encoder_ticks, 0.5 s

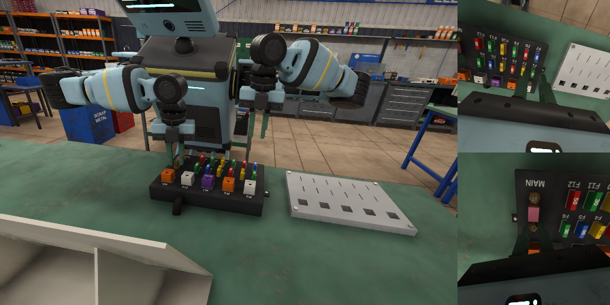R joints 118 3 -85 100 -90 96 -100, 402 64 73, 0 0 -100, -28 96 0, 19. L joints 126 68 -72 132 -71 106 -113, 360 291 171, 0 0 -100, 0 100 0, 21. Torso joints 376. Base. Camera 905 290 371, -89 -12 -44, -16 98 6
3390,2087,1085,3180,1019,3136,910,19,3485,2819,1226,3546,1239,3256,761,21,376,0,0,2048

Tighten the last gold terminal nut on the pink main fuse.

3389,2084,1084,3178,1017,3135,729,20,3485,2819,1226,3546,1239,3256,761,20,376,0,0,2048
